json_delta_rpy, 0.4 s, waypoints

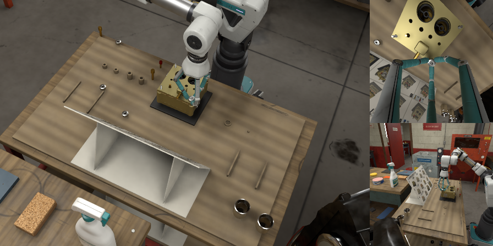R 513 60 129, 1 0 -100, -21 98 0, 17, tips 0 -14 199, 13 7 199, -13 8 199. Base. Camera 1302 418 1250, -51 -24 -83, -51 86 7

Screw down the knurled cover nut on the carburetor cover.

{"arm": {"position": {"x": -1.2, "y": 0.2, "z": -1.0}, "rotation": {"roll": 0.5, "pitch": 0.1, "yaw": -66.8}, "grip": 0.01, "thumb": {"thumb_x": 0.0, "thumb_y": 10.0, "thumb_z": -3.2}, "index": {"index_x": -12.6, "index_y": -6.8, "index_z": -4.8}, "middle": {"middle_x": 13.1, "middle_y": -9.1, "middle_z": -5.0}}}
